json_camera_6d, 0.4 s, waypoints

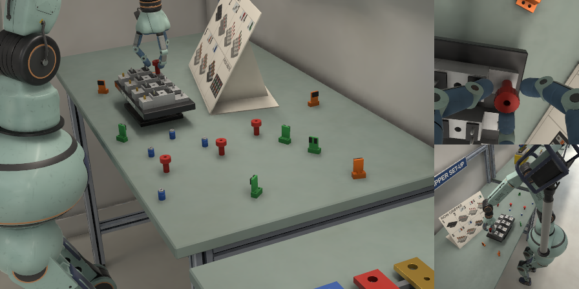R -171 -235 1939, 6 90 44, 100 -7 0, 32, tips 0 -24 146, 21 12 147, -21 12 146. Base. Camera 724, -6 -90 -43
{"arm": {"position": [-0.171, -0.235, 1.939], "rotation": [-0.031, -0.436, 0.900, 0.998, -0.067, 0.002], "gripper": 0.032, "thumb": [0.000, -0.024, 0.146], "index": [0.021, 0.012, 0.147], "middle": [-0.021, 0.012, 0.146]}, "base": [0.000, 0.000, 0.000]}

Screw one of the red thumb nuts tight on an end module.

{"arm": {"position": [-0.171, -0.235, 1.939], "rotation": [-0.826, -0.197, 0.528, 0.560, -0.390, 0.731], "gripper": 0.032, "thumb": [0.000, -0.023, 0.146], "index": [0.021, 0.012, 0.147], "middle": [-0.020, 0.012, 0.146]}, "base": [0.000, 0.000, 0.000]}
